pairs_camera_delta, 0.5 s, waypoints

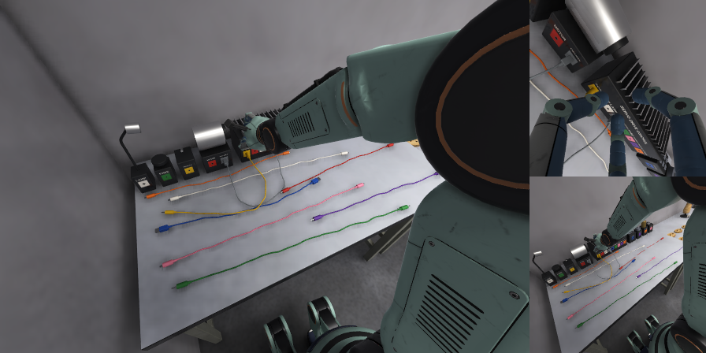R -47 -134 656, -35 -18 92, 66 -74 11, 31, tips 0 -21 147, 25 14 147, -18 10 146. Base. Camera 593, 0 -67 -75

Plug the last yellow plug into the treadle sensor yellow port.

position x=-90 y=+123 z=-11 rotation rx=+1.5 ry=-17.3 rz=-18.3 grip=-1 index index_x=+0 index_y=+0 index_z=+0 middle middle_x=+0 middle_y=+0 middle_z=+1
